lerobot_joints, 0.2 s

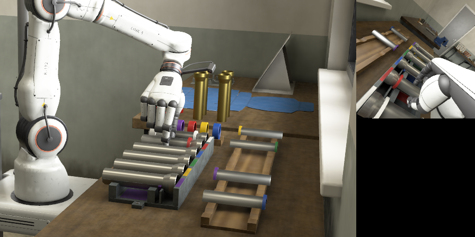R joints -42 -4 117 -69 118 97, 384 129 52, 0 -6 -100, 1 -100 6, 23, tips 21 35 177, 21 97 178, 9 61 105, -14 57 94, -30 55 85. Torso joints 342. Camera 750 -1450 495, -20 95 -23, 97 22 5
{"j1.pos": -42.3, "j2.pos": -3.7, "j3.pos": 116.7, "j4.pos": -68.6, "j5.pos": 118.0, "j6.pos": 96.7, "grip.pos": 17, "thumb_x.pos": 21.1, "thumb_y.pos": 34.7, "thumb_z.pos": 176.8, "index_x.pos": 21.5, "index_y.pos": 97.1, "index_z.pos": 178.3, "middle_x.pos": 8.8, "middle_y.pos": 61.3, "middle_z.pos": 105.1, "ring_x.pos": -13.9, "ring_y.pos": 56.8, "ring_z.pos": 93.8, "little_x.pos": -30.1, "little_y.pos": 55.1, "little_z.pos": 84.8, "t1.pos": 341.9}

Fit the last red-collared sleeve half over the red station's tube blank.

{"j1.pos": -42.3, "j2.pos": -3.6, "j3.pos": 116.6, "j4.pos": -68.6, "j5.pos": 118.0, "j6.pos": 96.7, "grip.pos": 16, "thumb_x.pos": 21.0, "thumb_y.pos": 33.1, "thumb_z.pos": 176.7, "index_x.pos": 21.4, "index_y.pos": 91.6, "index_z.pos": 177.6, "middle_x.pos": 8.7, "middle_y.pos": 61.5, "middle_z.pos": 105.4, "ring_x.pos": -14.0, "ring_y.pos": 57.1, "ring_z.pos": 93.3, "little_x.pos": -29.9, "little_y.pos": 55.1, "little_z.pos": 84.7, "t1.pos": 341.9}
